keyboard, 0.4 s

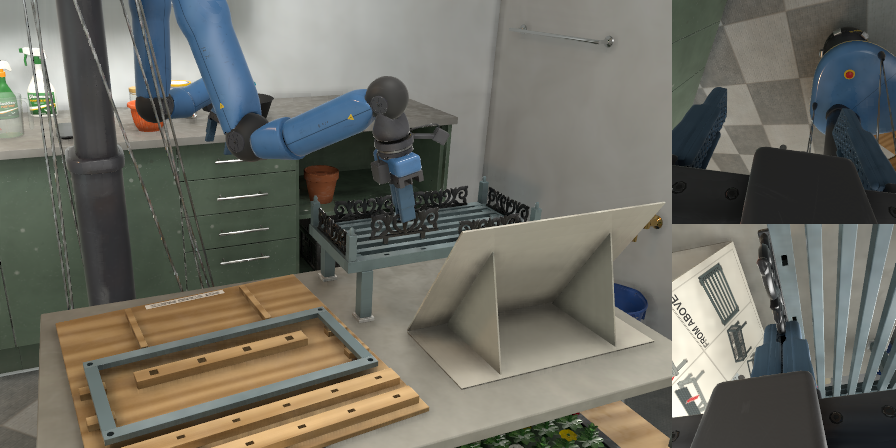R 138 426 1139, 21 97 8, -39 1 92, 6. L -358 525 1991, -25 97 5, 67 21 -71, 94. Base. Camera 1492, 1 37 93, 100 -2 0

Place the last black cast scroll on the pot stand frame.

R> d3 f13 w15 e1 x6
